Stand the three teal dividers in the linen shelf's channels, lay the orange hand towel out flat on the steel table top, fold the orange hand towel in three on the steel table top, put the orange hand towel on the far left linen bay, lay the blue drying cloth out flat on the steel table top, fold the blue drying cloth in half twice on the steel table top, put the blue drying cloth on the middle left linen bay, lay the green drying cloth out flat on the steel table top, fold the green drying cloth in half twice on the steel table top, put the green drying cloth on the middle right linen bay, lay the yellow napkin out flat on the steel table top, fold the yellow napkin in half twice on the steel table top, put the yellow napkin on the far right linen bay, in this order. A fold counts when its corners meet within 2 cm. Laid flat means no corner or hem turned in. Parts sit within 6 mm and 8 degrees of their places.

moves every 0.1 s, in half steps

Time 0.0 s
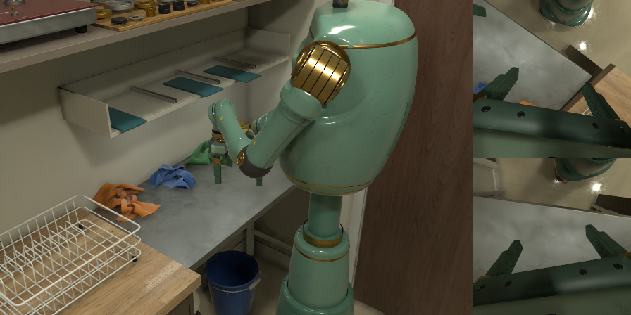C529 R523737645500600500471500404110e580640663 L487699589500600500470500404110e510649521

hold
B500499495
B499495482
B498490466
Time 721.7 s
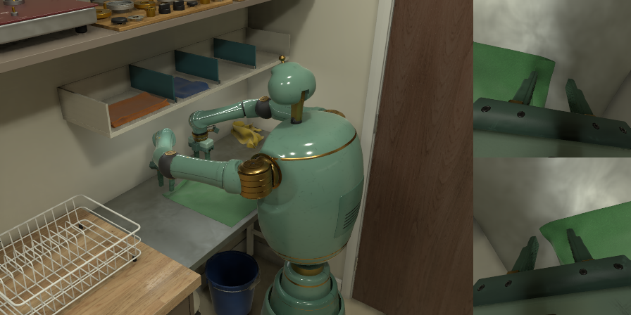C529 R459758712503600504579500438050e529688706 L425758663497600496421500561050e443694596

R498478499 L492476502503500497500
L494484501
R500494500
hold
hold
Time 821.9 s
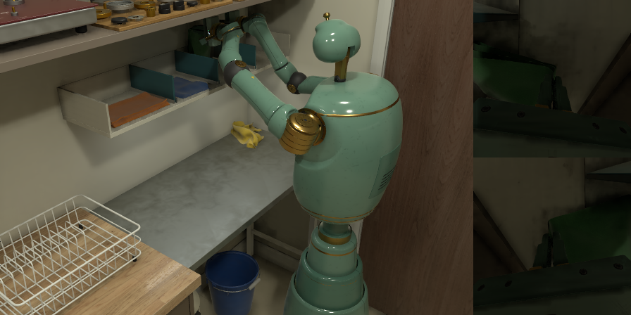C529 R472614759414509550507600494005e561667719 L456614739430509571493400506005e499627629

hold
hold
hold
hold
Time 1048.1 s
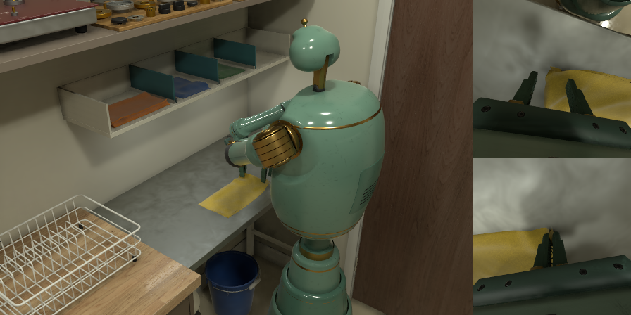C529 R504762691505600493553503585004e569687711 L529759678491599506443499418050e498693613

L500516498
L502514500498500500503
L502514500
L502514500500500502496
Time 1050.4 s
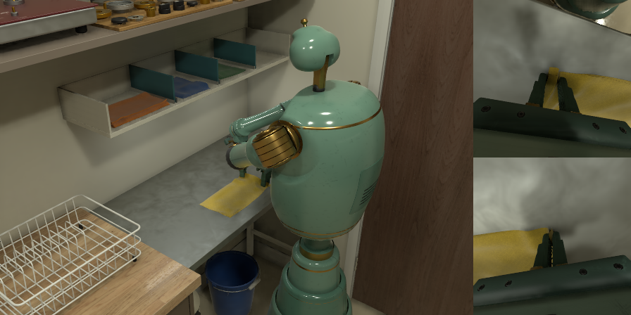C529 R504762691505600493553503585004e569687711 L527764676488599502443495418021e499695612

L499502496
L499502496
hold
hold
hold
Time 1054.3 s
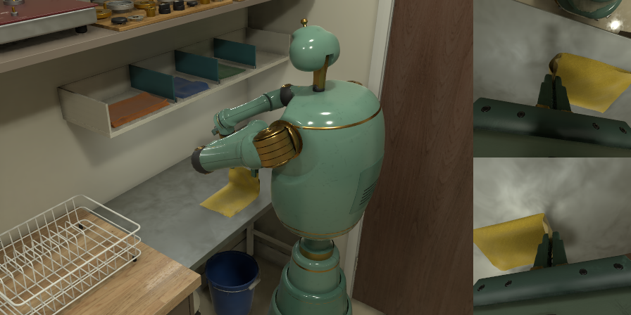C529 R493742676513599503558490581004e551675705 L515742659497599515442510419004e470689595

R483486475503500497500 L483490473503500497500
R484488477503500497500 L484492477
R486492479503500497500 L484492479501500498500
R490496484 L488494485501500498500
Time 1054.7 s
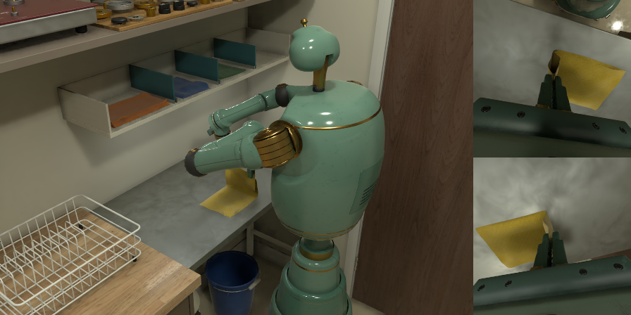C529 R490740671515599505558487580004e545673700 L511740654499599517442513420004e466688589

R491496490502500500500 L493496489
L497498495502500500500
R500498498
hold
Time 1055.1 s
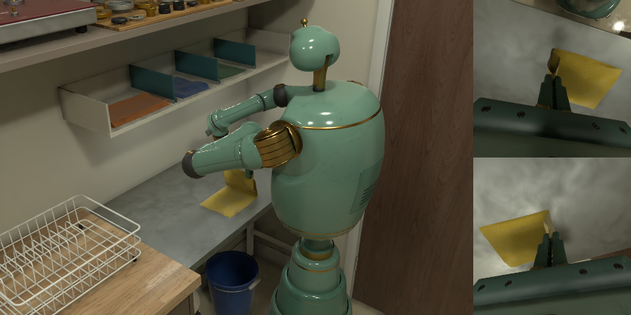C529 R489740670515599506558486580004e544673699 L510740652499598518442514420004e464688587

hold
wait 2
R502500501 L502498501
R505500503 L505498503 B500502500
R508500506 L508500506 B500505500
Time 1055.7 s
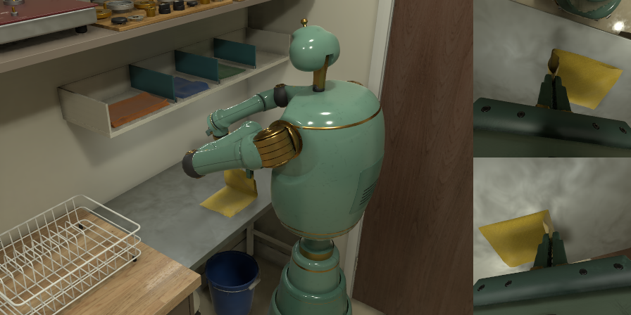C529 R489740670515599506558487580004e544673699 L510740653499598518442514420004e464688587

R508500508 L509500510 B500507500
R509498512 L509498512 B500509500
R513498517 L515498517 B500511500
R518498520 L515500519 B500512500
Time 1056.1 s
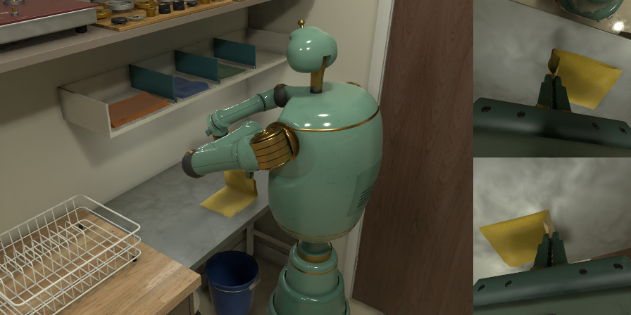C529 R489740670515599506558487580004e544672699 L510740653499598517442514420004e464688588

R518500520 L518500520 B500513500
R518500522 L518498522e520506522 B500515499
R520500522 L521498524 B500516499
R518498522 L518500522 B500515500
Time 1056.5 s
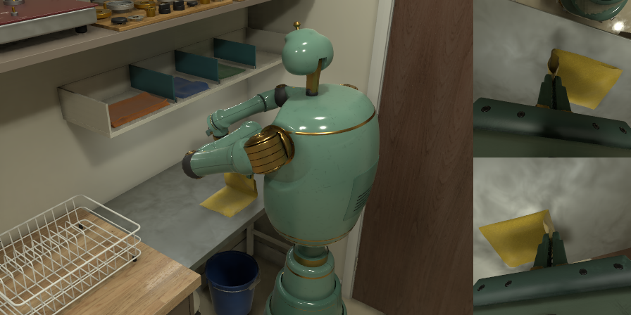C529 R489740670515599506558487580004e545673698 L510740653500598517442514420004e464689588

R519498524 L520500522 B500515500
R518500522 L520498522 B500515500
R518500520 L518498520 B500514500
R515498517 L515498517 B500512500
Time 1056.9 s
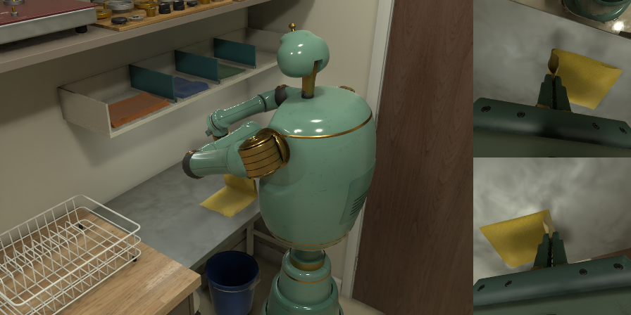C529 R488740670515599506558486580004e545672696 L510740653499598518442514420004e465689587

R515498517 L514500515 B500511499
R512500514 L512500514 B500509499
R508500508 L509500510 B500506500
R505500505 L505498505 B500504500
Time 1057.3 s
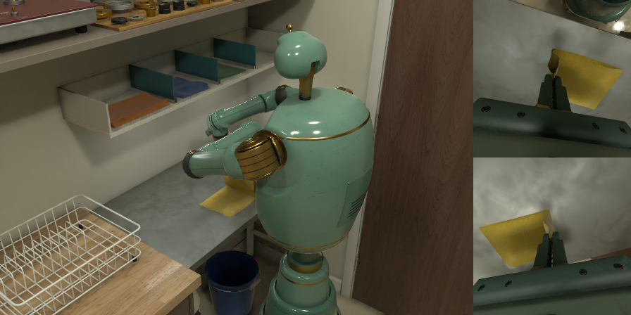C529 R489740670515599506558486580004e546672695 L510740653499598518442514420004e465688587

L502498501
hold
R502498500
hold
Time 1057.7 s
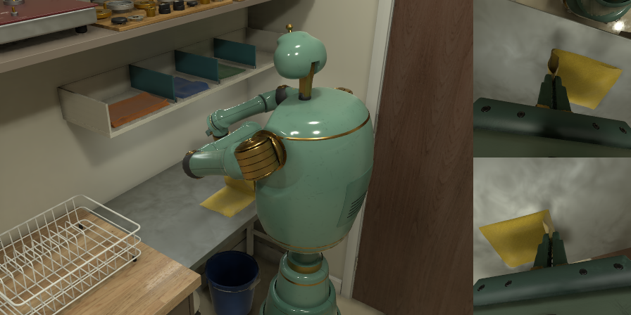C529 R489740670515599506558486580004e546672694 L510740653499598518442514420004e465688587

hold
hold
R497498495502500500500 L497498495502500500500
R493498489503500497500 L493498489503500497500
R489498482505500497500 L488496485505500495500
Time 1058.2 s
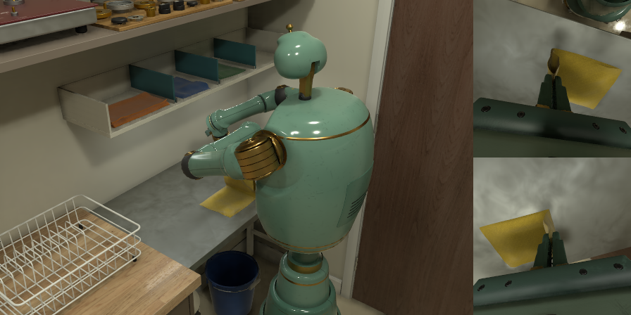C529 R488739669515599507558486580004e544672694 L510740652500598519442515420004e463689585

R484498477507500496500 L484496479505500495500
R481498476507500494500 L481498476507500494500
R483500475509500494500 L481498476507500494500
R483500473509498494500 L481500474507500494500
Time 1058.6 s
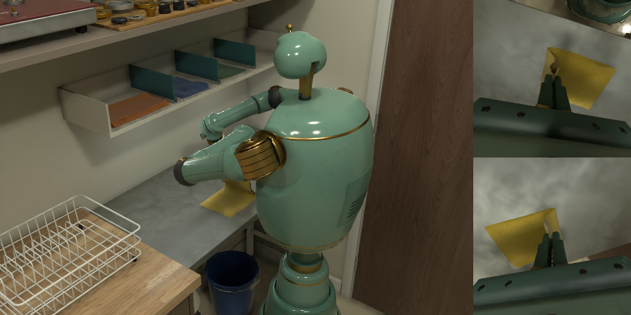C529 R484740664520597512557478579004e537671689 L506739647505597524442522421004e458691578

R480502472509498494500 L481502474509498494500
R480506472509500494500 L481506474509500494500
R480510472509500496500 L481510474509500494500
R481512474509500496500 L481512476509500494500
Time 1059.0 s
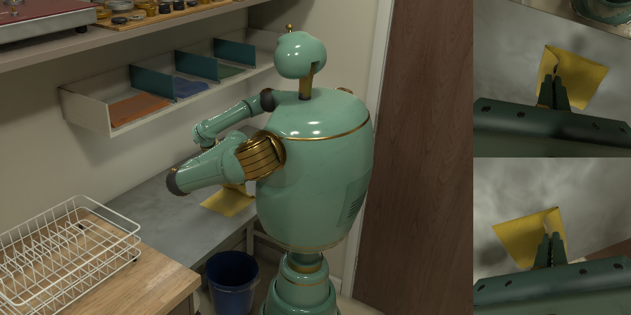C529 R480741658524595519556471578004e529671681 L501741641509595530444530423004e453694568

R484514477509500494500 L484514479509500494500
R484516479509500494500 L485518481509500494500
R485518481509500494500 L485522481509500494500
R487522483511500493500 L487526481511500493500
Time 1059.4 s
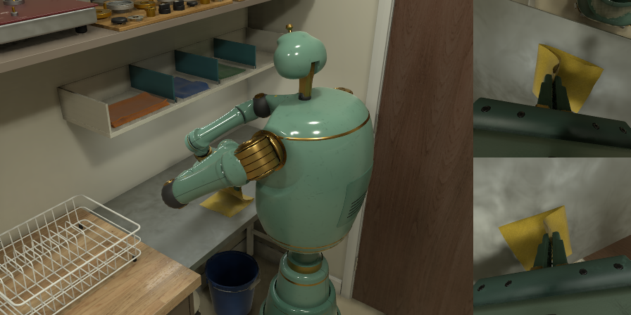C529 R476745653529592525554463575004e522673671 L498745637513592536446537425004e451699557

R489526482511500493500 L489528482511500493500
R489526480509500496500 L489528482511500493500
R489522482509500496500 L489528482509500494500
R490524484509500496500 L490526486509500494500
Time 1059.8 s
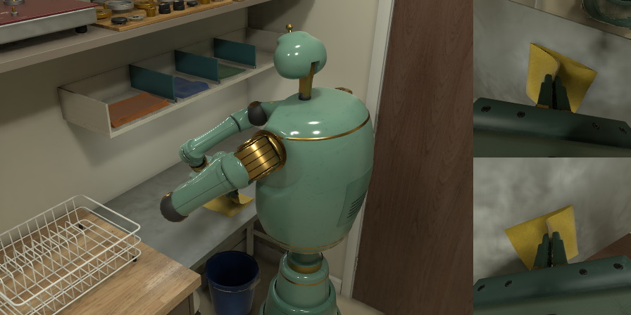C529 R474750649534589531552455572004e517677661 L495751633518589543448545428004e451703546

R490522486507498496500 L491522490507500496500
R496518491505498497500 L494518491505500497500
R497514495503500497500 L497512495503500497500
L499506496
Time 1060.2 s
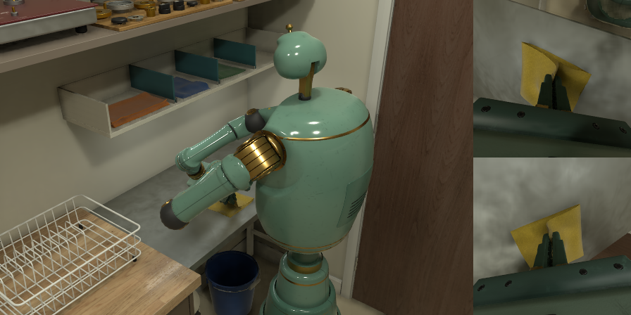C529 R473755647536586535551450571004e515680653 L494755631521586546449550430003e452705540

hold
hold
hold
R500502500 L500500500
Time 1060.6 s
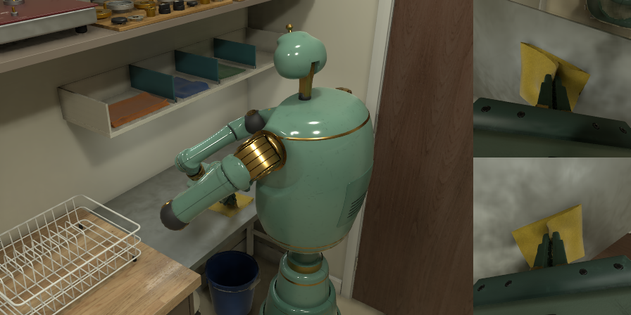C529 R472755647536586535551450571004e515681652 L494755631521586546449550430003e452705540

R500504498502500500500 L498502499502500500500
R499506496 L497506497
R499506496502502500500 L499508494501500498500
R497508497502502500500 L498510492501502498500
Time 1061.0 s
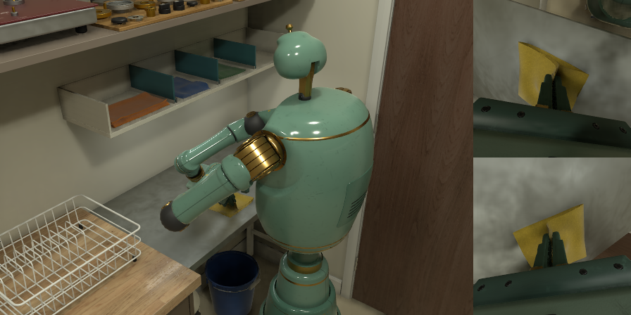C529 R472756647537586536551449570004e515682650 L493756630521586547449551430003e452705539

R497508495504500499500 L496510493504502499500
R497508495 L497510495
R497508495501502498500 L497508497501500498500
R498506499 L497506497
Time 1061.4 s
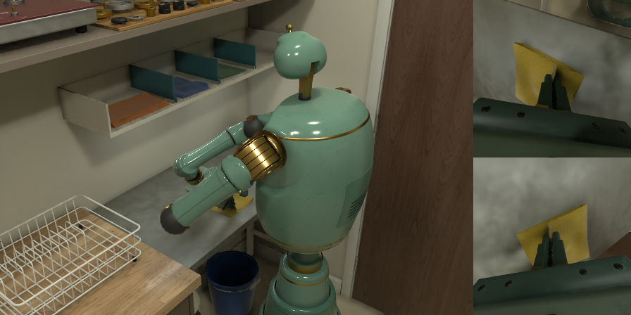C529 R471758646538585537551448568004e514683644 L492759629523585548449553432003e452706536

R497504497 L497504497
L500502498502500500500
hold
hold
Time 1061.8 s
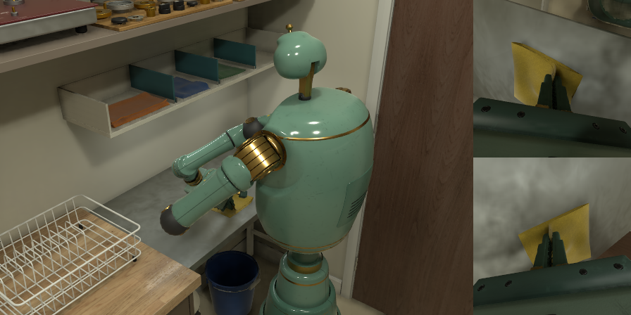C529 R471759645538585537551447568004e514684642 L492759629523584549449553432003e452706535

hold
R500498498497500503514 L499498496495500503515
R499498494492500508522 L499496494490500509522
R496498493486500512500 L496494493486500512500
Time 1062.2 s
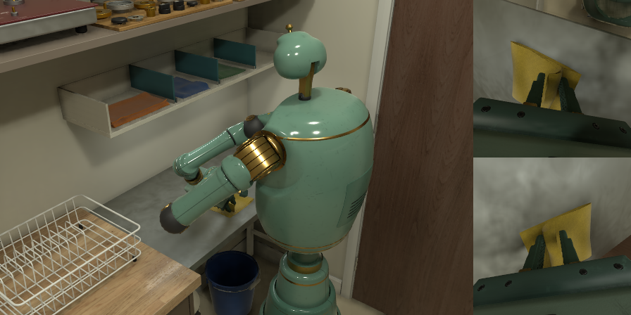C529 R470759645535588533553452570026e515683646 L492759628520587545448548430026e452706537

R494498491483500513516 L491494490483500513516
R491498488481500513500 L490498486481500513500
R488498485481500513516 L490498486481500515516
R487498483481500513500 L490498484481500515500
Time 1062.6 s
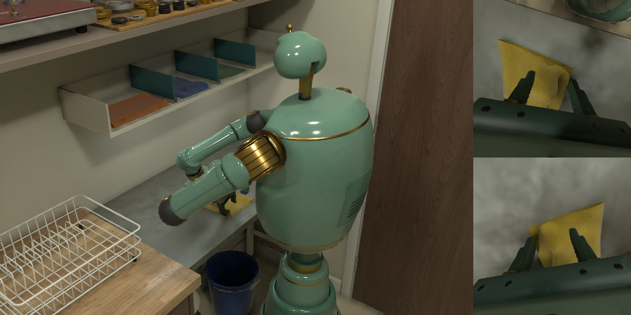C529 R468758642527594522556466575058e517682655 L490759626512593534444534425058e450703543

R488498485481500515516 L489498482481502513516
R490500486483500515500 L487498483483500513500
R490500484485502512512 L490500484485500512512
R490500484486500510500 L490500486484500510500
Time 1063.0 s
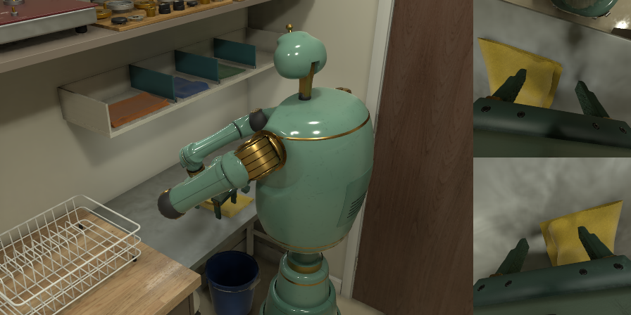C529 R466758638517598508559483579086e520683661 L487758621502598520441517421086e449700548

R491500488486500510500 L490502486486500510500
R494500493491500506500 L494502491491500506500
R500500498 L500500498497500503500
hold
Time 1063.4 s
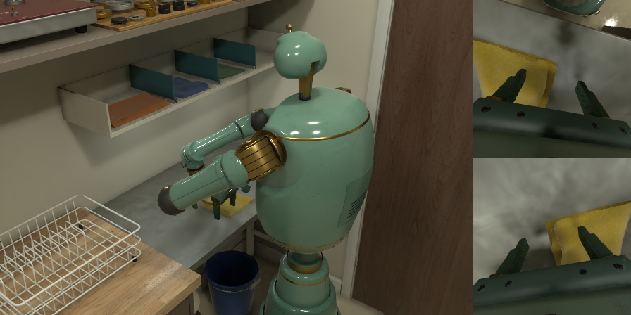C529 R464758637513599503560489580086e521684663 L486759620498599515440511420086e449699551

hold
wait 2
R495504497493500506500 L503506495495500503500
R490508494488500509500 L506512492488500509500
R488508493488500509500 L507514494488500509500
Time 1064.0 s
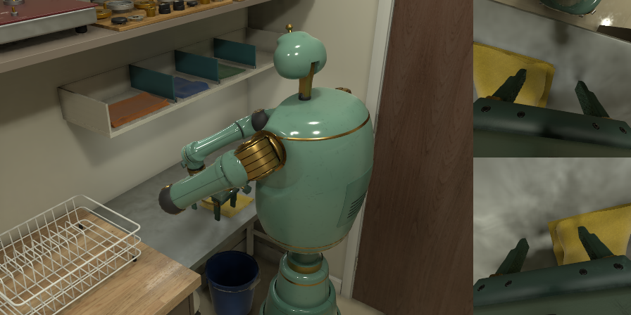C529 R463759637510599499560495580086e522685664 L486760619495599510440505420086e450699553

R487508491491500506500 L503512495491500506500
R486508487 L498508490
R485504483499500502500 L493504489
R487500481 L491502488
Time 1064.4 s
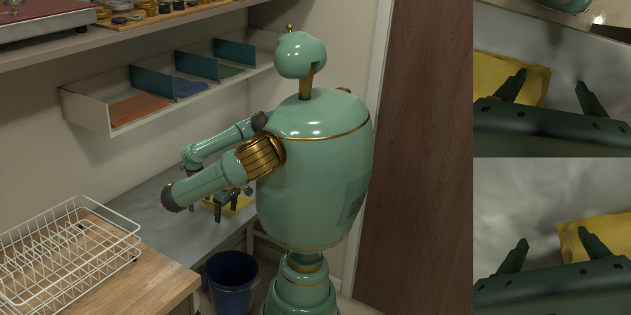C529 R461761635507600495560500580086e522686662 L486762618492599506440500420086e450699554

R487498483 L491500488
R487498483 L492498485
R488500485 L492496484
R490500486 L489498482
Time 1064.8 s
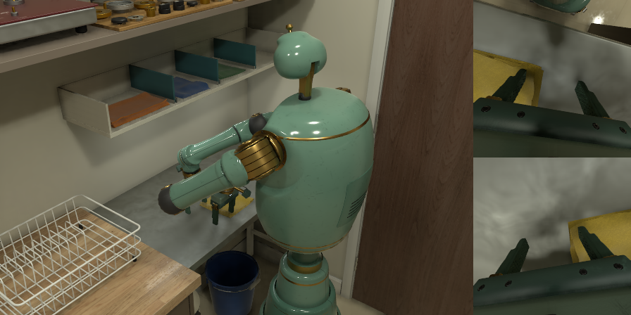C529 R458761630507600494560500580086e520686657 L484762615492599507440500420086e449699551

R493502489 L490498484
R497506495 L490502486
R500508498 L494506491
L497506495
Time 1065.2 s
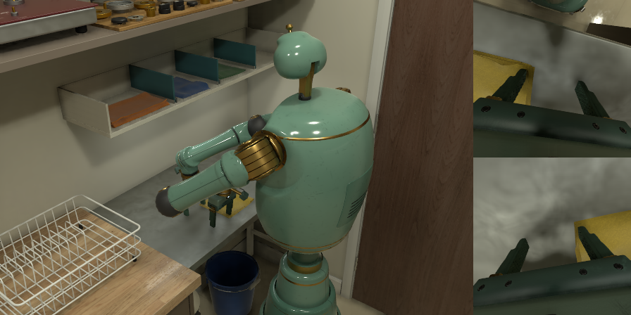C529 R457762629507600494560500580086e519687654 L482763612492599507440501420086e448698548

L500500498
R502490501e498488507 L500490500
R502478501e498482515 L500480500
R507464504 L502466501
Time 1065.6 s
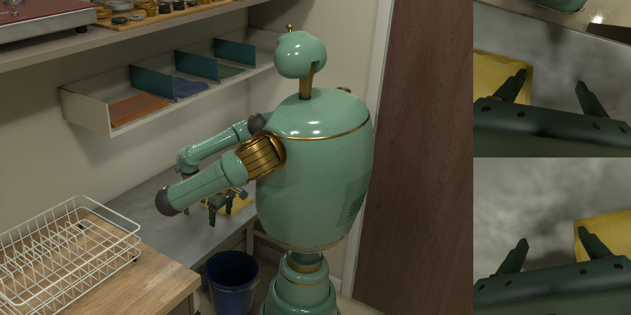C529 R457760629507600495560500580086e519685656 L481761612492599507440500420086e447697547

R510460506 L505460505
R507472504 L503472505
hold
hold
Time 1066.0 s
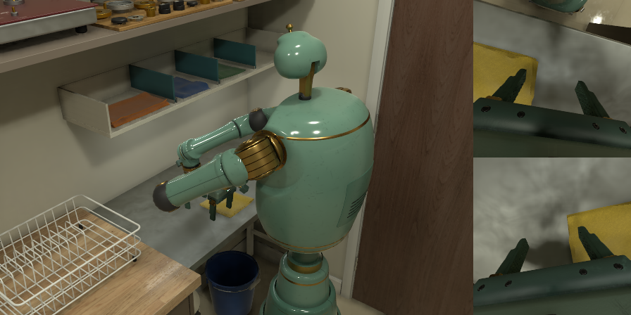C529 R458755630506600495560501580086e519682660 L482755612492599507440501420086e446695549

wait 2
L502500500
hold
L502500500
hold
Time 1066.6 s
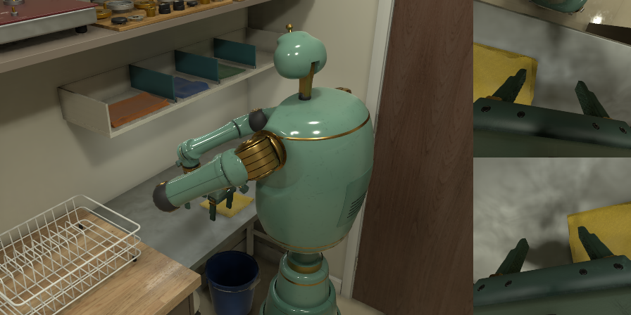C529 R458755630507600495560500580086e519682660 L482755612492599507440500420086e446695549

hold
R502496508502502500503 L505498505
R504494517502504501494 L509496512498500499500
R507492529500504502500 L513494519497500497500
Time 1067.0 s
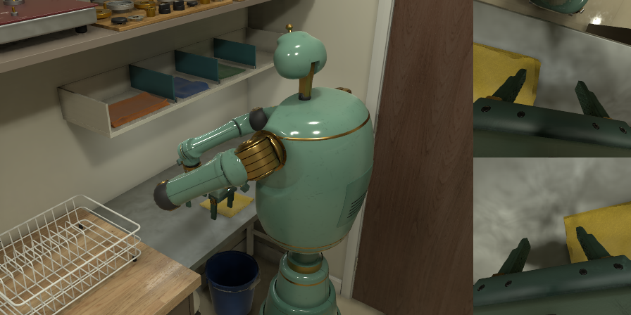C529 R459754632506600495561500579080e520682662 L483755614493600505440500420086e446695551

R510490539500506502495 L517492527497502495503
R511488545503508503500 L518494530497502495500
R514488546505508503496 L518494530495502495496
R518490545504508501500 L518494530494502493500
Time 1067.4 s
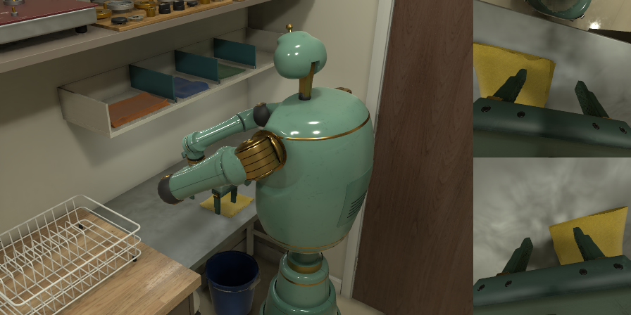C529 R461752642504600497566499575071e524681669 L487754621497600502439500421084e448694558

R520490546502508501497 L518494530496500493500
R522490544503508503500 L516496529
R525488541503508503497 L516500529500500498500
R527488541502508501500 L516502529
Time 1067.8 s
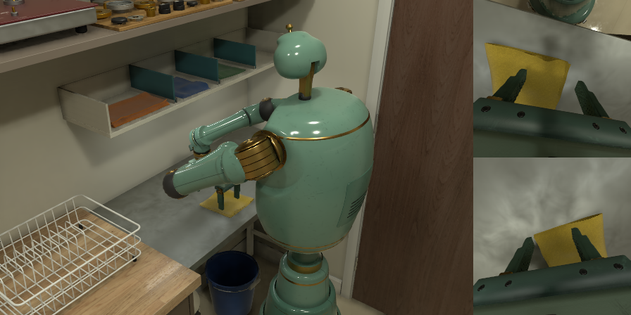C529 R466750652501600499570500571065e530679678 L490754627500600500439500421084e451694565

R527488541502508501500 L516502529
R527490543505508503500 L514502531
R527490543505508503495 L512504532
R529488542502508501500 L511506528
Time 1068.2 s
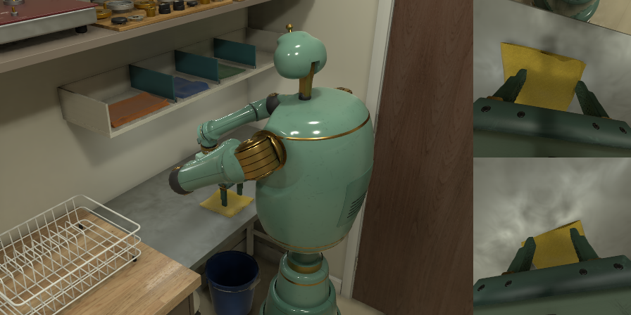C529 R472747661499600502574499567060e537677686 L493755634500600500439500421084e455694572

R531488542502508501500 L510506522
R531490540502508501500 L506506517
R531492540502508501496 L505506513
R530492538503506503500e534486526 L502508508
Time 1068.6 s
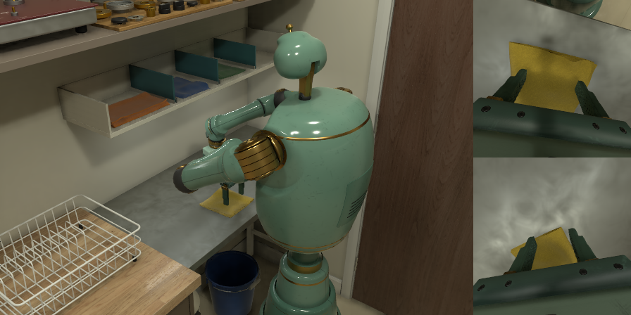C529 R478745670497600504578500562056e545675693 L494756638500600500439500421084e458695575

R532492535503506503500 L501508504
R533492533502508501500 L500510500
R536490534502508501497 L500514500
R536490534502506501507 L502516500
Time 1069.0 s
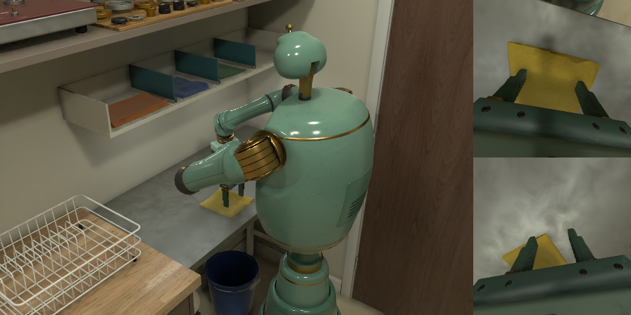C529 R485744678495600506581500558053e553673698 L494759638500600500439500421084e459696575

R535492532502506501500 L502516500
R535492530502506501500 L502516500
R533494525502506501500 L500516500
R527496518502506501500 L500512500
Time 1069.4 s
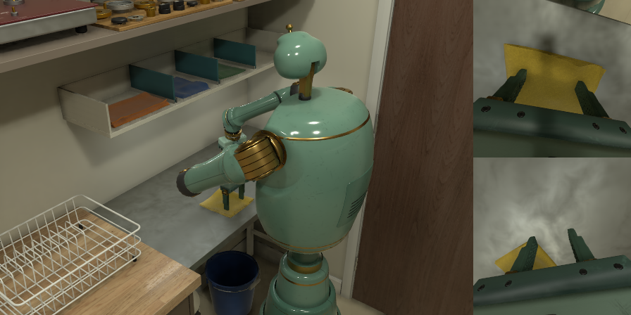C529 R493742684494599508584500554053e562671702 L494763638500600500439500421084e460698575

R520498513502504500503 L500508500
R510498506
R502498501500500500496
L500502498
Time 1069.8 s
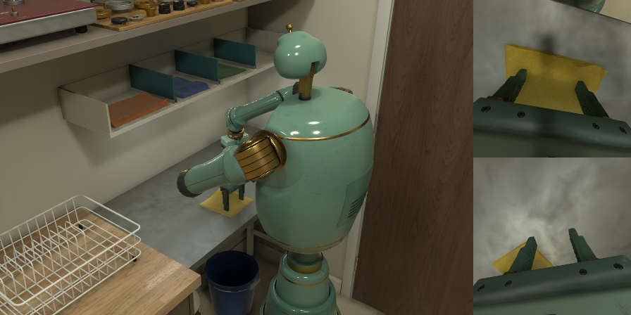C529 R494742685494599509585500553056e564671703 L494763638500600501439500421084e461698575

hold
R502500500500500500506
hold
hold
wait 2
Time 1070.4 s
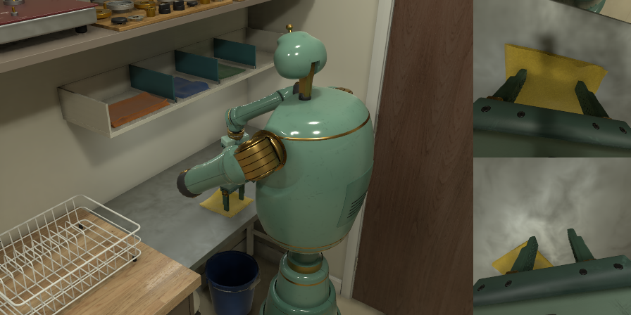C529 R495742686494599509585500553052e565671703 L494763638500600501439501421084e461699574

L503502497
L505502495
L508502492
L514502488
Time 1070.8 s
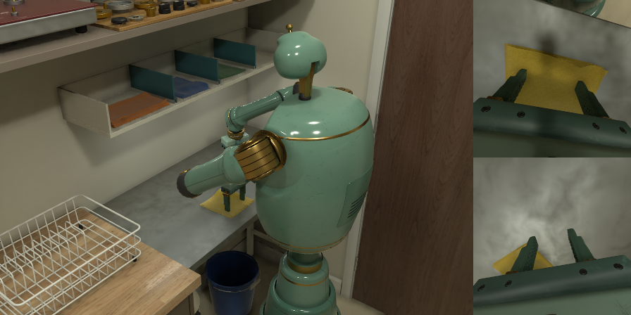C529 R495742686494599509585500553052e565671703 L496763637500600501439501421084e461699574

L517502485
L517502485
L517502485e505510495
L517502485
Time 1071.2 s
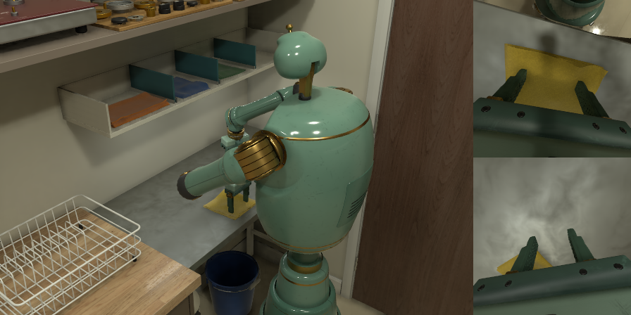C529 R494742686494599509585500553052e565671703 L499763634500600501439501421084e461700573

L517502485
L519502487
L519502487
L519502485
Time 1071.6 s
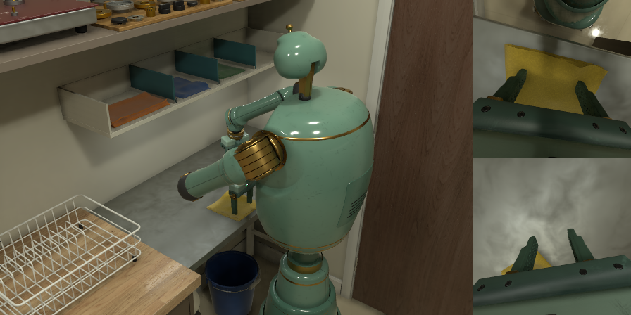C529 R495742686494599509585500553052e565671703 L503763632500600501439501421084e461701573

L517502485
L517502485
L518500483
L518500483
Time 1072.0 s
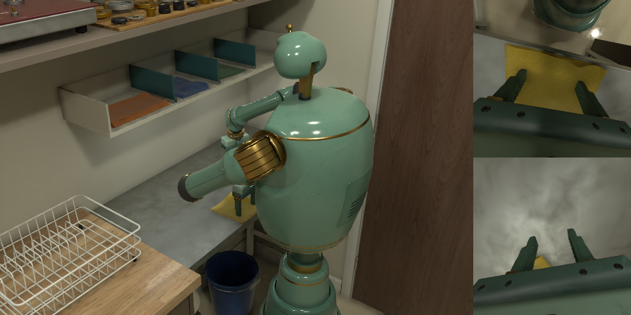C529 R494742686494599509585500553052e565671703 L506763629500600501439501421084e462701572

L517502485
L517502487
L515502488
L514502488
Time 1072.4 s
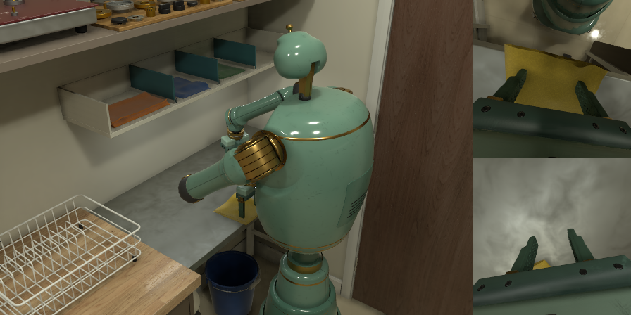C529 R495742686494599509585500553052e565671703 L510763626500600501439501421084e462702572

L510500489
L508500492
hold
hold
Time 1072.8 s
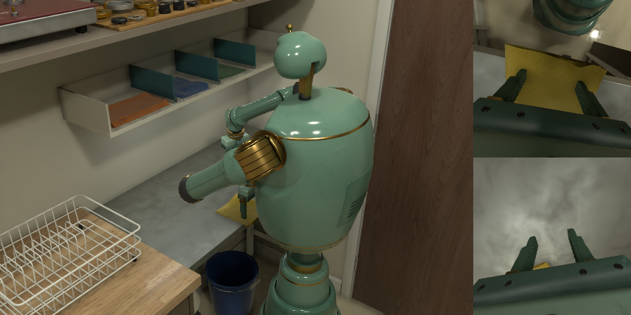C529 R494742686494599509585500553052e565671703 L511763625500600501439501421084e462702572

hold
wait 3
L500496500
L500492500
L502486500
